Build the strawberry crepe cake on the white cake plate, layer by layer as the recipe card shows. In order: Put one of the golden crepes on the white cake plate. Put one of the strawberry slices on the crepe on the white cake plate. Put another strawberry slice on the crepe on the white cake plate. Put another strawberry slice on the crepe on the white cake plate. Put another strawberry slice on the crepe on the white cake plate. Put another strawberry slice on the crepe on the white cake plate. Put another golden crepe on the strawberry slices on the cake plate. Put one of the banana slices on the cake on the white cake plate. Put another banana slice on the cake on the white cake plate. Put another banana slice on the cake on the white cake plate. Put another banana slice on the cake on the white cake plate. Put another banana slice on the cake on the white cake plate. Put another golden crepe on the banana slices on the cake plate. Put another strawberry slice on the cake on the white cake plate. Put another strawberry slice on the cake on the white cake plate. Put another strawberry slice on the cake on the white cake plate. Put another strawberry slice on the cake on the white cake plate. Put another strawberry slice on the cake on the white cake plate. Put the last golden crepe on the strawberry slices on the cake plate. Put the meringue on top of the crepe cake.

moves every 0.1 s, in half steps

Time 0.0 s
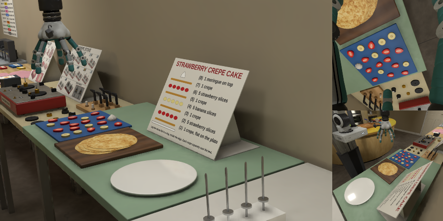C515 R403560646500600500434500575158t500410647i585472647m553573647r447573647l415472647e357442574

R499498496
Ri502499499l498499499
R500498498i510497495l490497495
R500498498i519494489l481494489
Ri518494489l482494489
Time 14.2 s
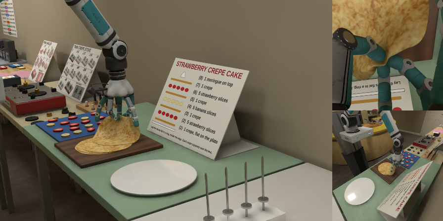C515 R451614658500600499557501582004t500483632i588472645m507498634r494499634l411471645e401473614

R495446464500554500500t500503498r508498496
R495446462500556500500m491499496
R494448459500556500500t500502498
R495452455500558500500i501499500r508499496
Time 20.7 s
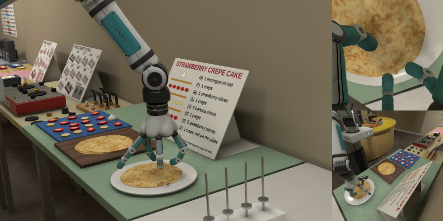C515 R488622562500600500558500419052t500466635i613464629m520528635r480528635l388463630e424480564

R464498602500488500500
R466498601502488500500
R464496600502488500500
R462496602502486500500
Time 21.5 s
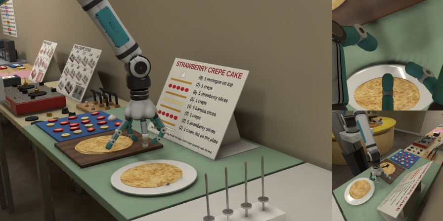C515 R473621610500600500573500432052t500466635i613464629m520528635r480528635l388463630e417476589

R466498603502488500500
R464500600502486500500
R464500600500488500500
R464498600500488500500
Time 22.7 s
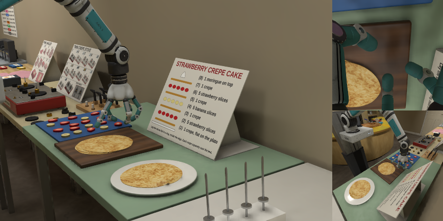C515 R450622677500600499589500455052t500466635i613464629m520528635r480528635l388463630e402485624

R467502597502488500500
R469510589502490500500
R472520577502492500500
R481526551502494500500
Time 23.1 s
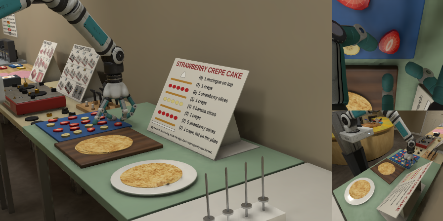C515 R444625696500600499592500461052t500466635i613464629m520528635r480528635l388463630e398495633

R492526523
R497514505
hold
hold
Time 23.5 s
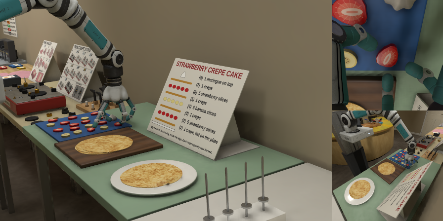C515 R443628698500600500592500462052t500466635i613464629m520528635r480528635l388463630e397499635

R501498496
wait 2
R501498496
R501498494
hold
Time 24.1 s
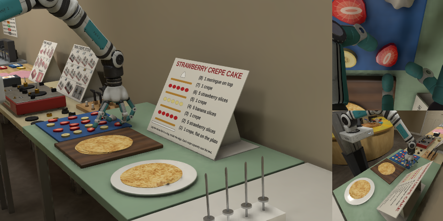C515 R443628698500600500592500462052t500466635i613464629m520528635r480528635l388463630e398499635

hold
R500498498
hold
R500504498t500505498m498497498r502497498
R500520498t500506498m497496498r503496498
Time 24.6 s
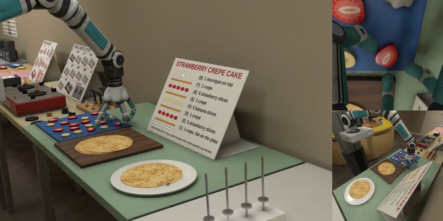C515 R444629698500600500592500462050t500467635i613464629m520527634r480527635l388463630e398500635

R500526498m497496498
Rm498497499r502497499
R500502498500500498500m497496500r503496500
Rm497496500r503496500
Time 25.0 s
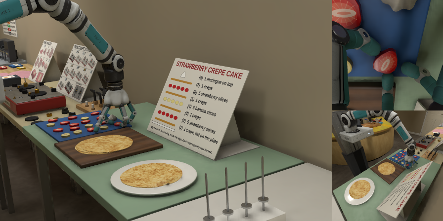C515 R444632698500600500593500462038t500472632i613464629m516522632r484522632l388463630e398503635

Rm497496500r503496500
Rt500504500m497496500r503496500
Rt500505500m497496500r503496500
R499500496m497496500r503496500
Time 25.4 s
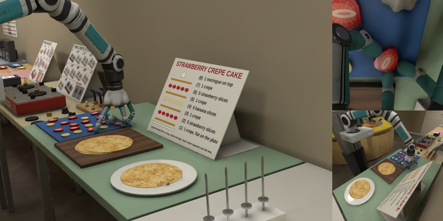C515 R444632698500600500593500462029t500475632i613464629m512517632r487518633l388463630e398503635

Rt500499500m497496500r499500500
Rt500499500m500499500r500499500
R499498498t500502499i498501502m500499499r501498499l502501502
R499492496i494502505m500500499l505502505
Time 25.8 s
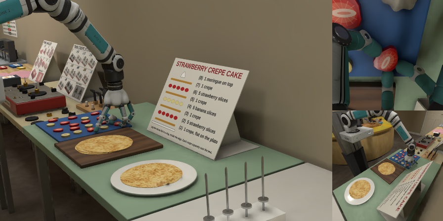C515 R444632698500600500593500462028t500475632i612464630m512516633r487518633l389464630e398502635

R499486496t500503499l506502505
R499478498i494502505
R500472494i495501504
R502462486i495501504l504501503
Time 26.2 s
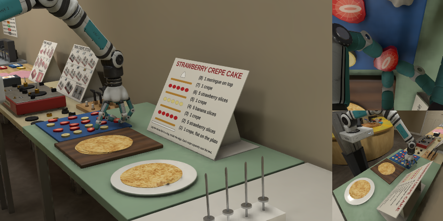C515 R444629697500600500593500462028t500475632i606466635m512516632r487518633l394466635e398499635

R504458483
R504468483
R502484486
R502492492
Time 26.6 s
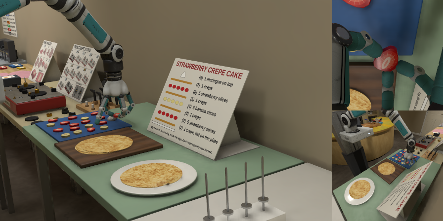C515 R444622694500600500593500462028t500475632i602467638m512516632r487518633l397467638e397493632

R501496496
hold
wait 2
R503498482
R509498465
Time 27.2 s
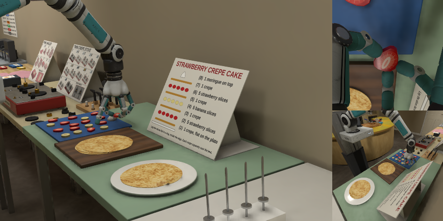C515 R445622694500600500593500462028t500475632i602467638m512516632r487518633l397467638e398492632

R516498438
R521498417i501500499
R525496401l499500499
R526496397
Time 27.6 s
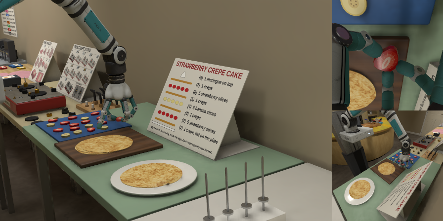C515 R449622677500600500592500462028t500475632i603467637m512516632r487518633l397467638e401485625

R526498397i502500499l498500499
R526498397
R526498397i501499499l499499499
R525498395t500501500
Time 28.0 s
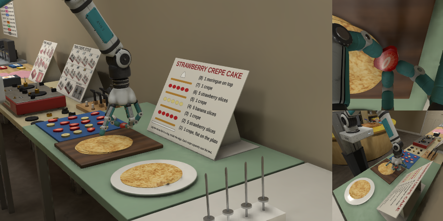C515 R455622655500600500593500462028t500475632i605466636m512516632r487518633l395466636e406479614

R525498395l499499499
R526498397l499500499
R526498397
R527498395
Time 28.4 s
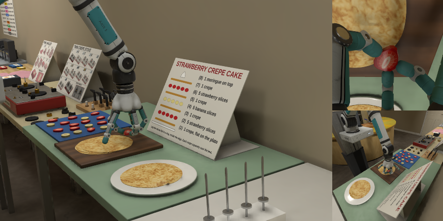C515 R461622633500600500593500462028t500475633i605466636m512516632r487518633l395466636e411475603

R527500395
R527500395
R527498395
R524500397
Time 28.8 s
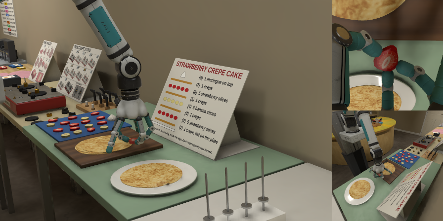C515 R466622613500600500593500462028t500475633i605466636m512516632r487518633l395466635e415473591

R524500399t500502499i501500500m500500501
R523502401
R522506406
R520510414i502500498
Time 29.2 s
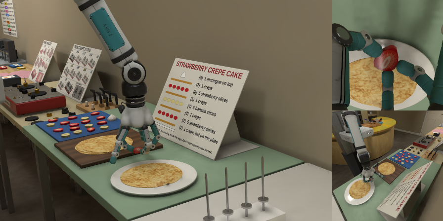C515 R472623589500600500593500462029t500475633i606465635m512517633r487518633l395466635e419474579

R518520430
R514528446
R506532467
R502526484
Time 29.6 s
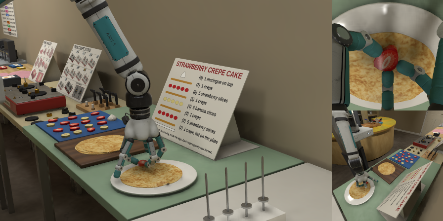C515 R475629576500600500593500462029t500475633i604467637m512517633r487518633l395466635e423479572

R497516495
hold
R498498500500500500500t500502499i505498496m499498499
hold
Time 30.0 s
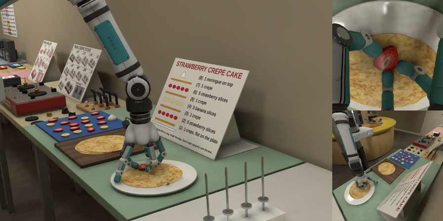C515 R475631576500600500593500462028t500475633i604466637m512517633r487518633l395466635e424480572

hold
Rt500499500i503499497m501502500r499501500l498499499
R498500501t500495501i504499497m505507501r496506501l495498496
R498498501t500492502m508511502r493509502l494498494
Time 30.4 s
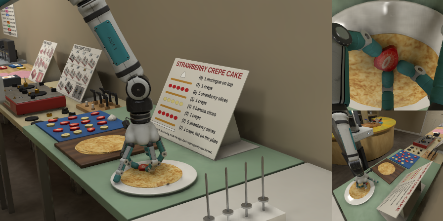C515 R475631576500600500593500462032t500474633i608465634m513518633r486519633l392465633e424480572

R498492501t500492502m507510502r494509502
R495480503t500493501i503499497m506509501r495506501l497499498
R493470513t500497500m502503500l498499498
R483466541t500500499r499501500l496499496
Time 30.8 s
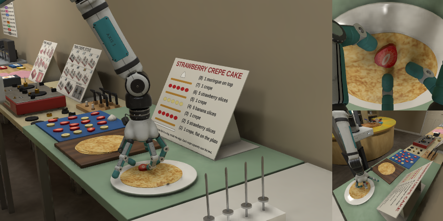C515 R475629577500600500593500462052t500465635i612464630m520528635r480527635l391464632e422478573

R472468569500502500500
R465478588t500501500
R461488595500502500500t500500501
R461494597
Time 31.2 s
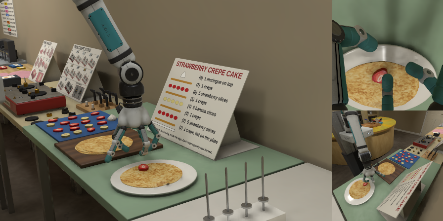C515 R468623595500600500592500461052t500466635i613464629m520528635r480528635l388464629e417473583

R461498597502502500500
R460498599502504500500
R460498599
R460498599
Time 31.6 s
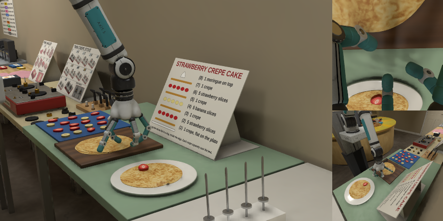C515 R460623617500600500591500459053t500466635i613464629m520528635r480528635l387464629e412472596

R461498597502502500500
R463498598
R463498598502502500500
R461498597500502500500
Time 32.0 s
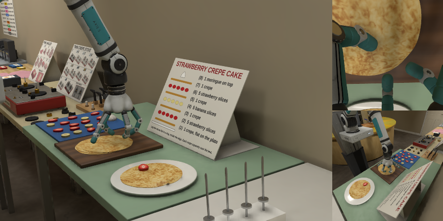C515 R452623639500600500591500458053t500466635i613464629m520528635r480528635l387464629e407474608

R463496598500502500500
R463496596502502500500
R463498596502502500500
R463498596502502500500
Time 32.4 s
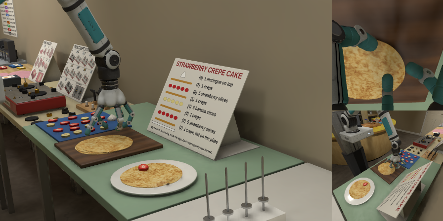C515 R444623660500600499590500456053t500466635i613464629m520528635r480528635l387464629e401477619

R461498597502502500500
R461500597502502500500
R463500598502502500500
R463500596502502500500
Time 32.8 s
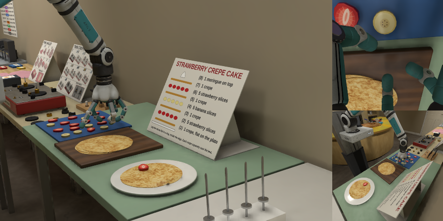C515 R435623682500600500589500454053t500466635i613464629m520528635r480528635l387464629e395483629

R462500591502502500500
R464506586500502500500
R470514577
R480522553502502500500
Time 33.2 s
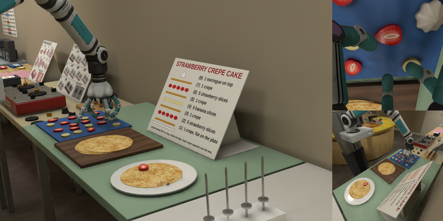C515 R428625702500600499588499453053t500466635i613464629m520528635r480528635l387464629e390493637

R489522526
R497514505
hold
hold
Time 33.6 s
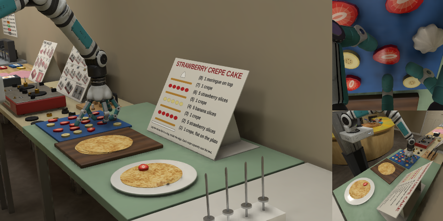C515 R426628706500600500588500453053t500466635i613464629m520528635r480528635l387464629e389497639

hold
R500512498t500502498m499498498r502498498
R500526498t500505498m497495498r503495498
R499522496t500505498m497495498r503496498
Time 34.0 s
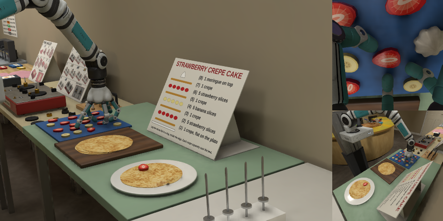C515 R426632705500600500588500453048t500468634i613464629m519526633r481526633l387464629e389499640

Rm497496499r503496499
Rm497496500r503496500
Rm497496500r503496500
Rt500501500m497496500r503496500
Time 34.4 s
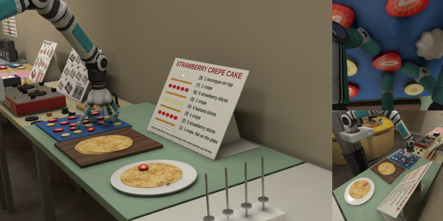C515 R426632705500600500588500453038t500471632i613464629m516521632r485521632l387464629e390500640

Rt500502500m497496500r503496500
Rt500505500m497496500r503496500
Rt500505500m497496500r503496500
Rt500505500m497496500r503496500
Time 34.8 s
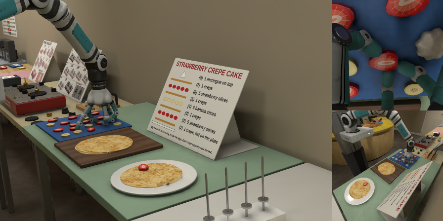C515 R426632705500600500588500453029t500475632i613464629m513517632r488517632l387464629e390500640

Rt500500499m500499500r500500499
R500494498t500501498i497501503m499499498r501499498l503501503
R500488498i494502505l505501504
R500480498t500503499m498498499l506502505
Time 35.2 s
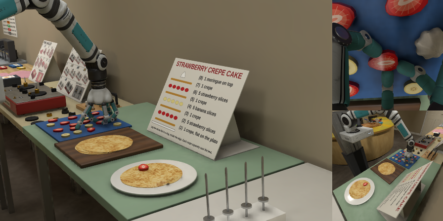C515 R426632705500600500588500453028t500475632i612464630m512517632r488516632l389464630e389499640

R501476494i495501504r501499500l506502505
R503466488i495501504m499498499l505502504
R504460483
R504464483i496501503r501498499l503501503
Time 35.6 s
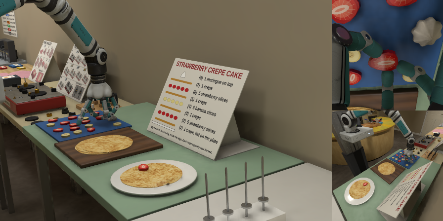C515 R427625704500600500588500453028t500475633i604466637m512517633r488517633l396466636e389493638

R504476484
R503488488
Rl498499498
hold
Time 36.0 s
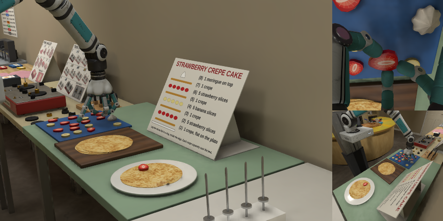C515 R428622702500600500588500453028t500475633i602467638m512517633r488516633l397467638e389490636

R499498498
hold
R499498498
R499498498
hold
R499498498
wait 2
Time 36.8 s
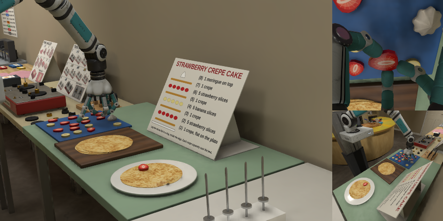C515 R427622702500600500588500453028t500475633i602467638m512517633r488516633l398467638e389491636

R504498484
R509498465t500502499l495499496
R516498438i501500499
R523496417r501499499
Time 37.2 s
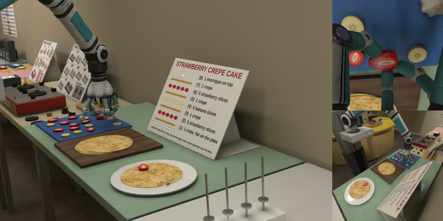C515 R430622693500600500588500453028t500475633i602467638m512517633r488516633l397467638e391487634

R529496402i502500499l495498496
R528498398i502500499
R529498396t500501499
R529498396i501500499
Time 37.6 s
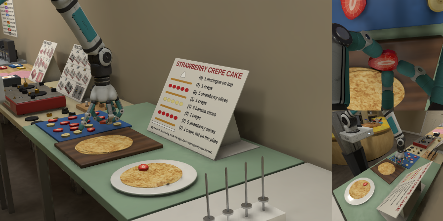C515 R436622671500600501588501453028t500475633i604466637m512517632r488516632l393465634e396479625

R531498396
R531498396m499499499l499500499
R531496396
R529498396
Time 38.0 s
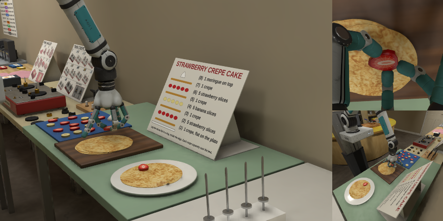C515 R442622652500600501588501453028t500475632i605466636m512517632r488516632l393465635e401473614

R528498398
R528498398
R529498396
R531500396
